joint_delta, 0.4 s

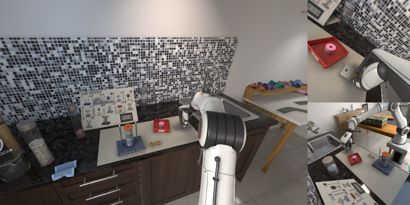R joints 27 30 79 14 47 -57, 740 -257 37, 0 0 -100, 100 2 0, 8, tips 21 45 177, 22 87 178, 9 62 105, -14 57 94, -30 55 84. Torso joints 430. Camera 31 134 618, 86 -20 -46, -23 -97 0

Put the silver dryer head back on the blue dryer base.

R498499501499499502493t500505500i500495500m500500499r500500499l500500500
